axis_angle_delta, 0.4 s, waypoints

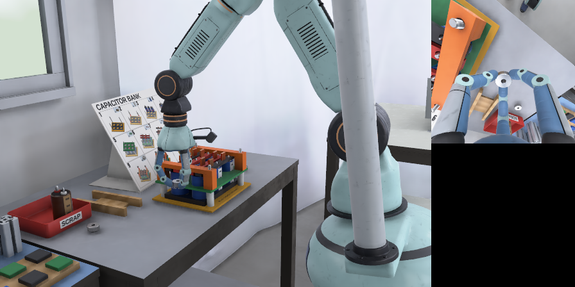R 409 52 100, 0 1 -100, -3 100 1, 23, tips 0 -19 146, 18 10 146, -16 10 145. Base. Camera -218 948 493, 48 -84 -26, -87 -49 -2

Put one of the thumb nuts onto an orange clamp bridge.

position: -3.1 -5.2 4.9; rotation: -0.01 0.00 1.00 50.5; gripper: 0.8; thumb: 0.0 2.1 -1.1; index: -2.4 -1.5 -1.6; middle: 2.4 -1.4 -1.6
